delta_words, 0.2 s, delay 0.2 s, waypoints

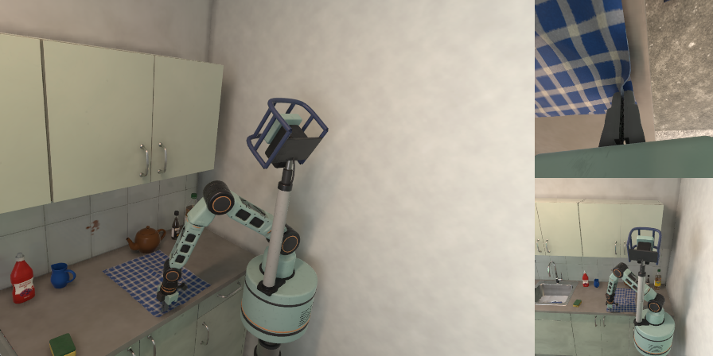R -307 1069 1190, -13 99 6, 77 14 -62, 2. Camera 1982, 4 31 95, 99 -14 0

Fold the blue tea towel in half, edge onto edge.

R down 2 near 1 tipaway 0 close 2
